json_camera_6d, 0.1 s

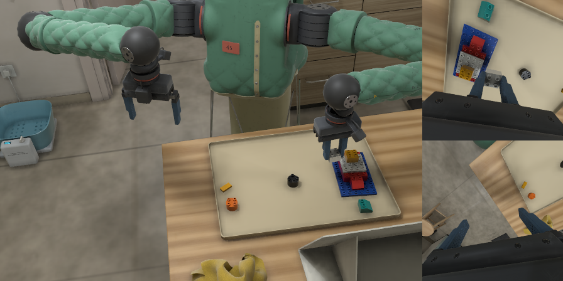R -143 -61 1258, 8 72 68, 97 12 -23, 110. L 330 34 1342, 7 73 68, -98 18 -9, 31. Camera 1067, -8 -73 -68
{"right": {"position": [-0.143, -0.061, 1.258], "rotation": [0.246, -0.679, 0.691, 0.966, 0.115, -0.231], "gripper": 0.110}, "left": {"position": [0.330, 0.034, 1.342], "rotation": [0.187, 0.660, -0.727, -0.980, 0.181, -0.087], "gripper": 0.031}}

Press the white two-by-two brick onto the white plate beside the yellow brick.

{"right": {"position": [-0.143, -0.062, 1.258], "rotation": [0.246, -0.679, 0.691, 0.966, 0.116, -0.231], "gripper": 0.110}, "left": {"position": [0.376, 0.031, 1.341], "rotation": [0.066, 0.676, -0.734, -0.995, 0.103, 0.005], "gripper": 0.028}}
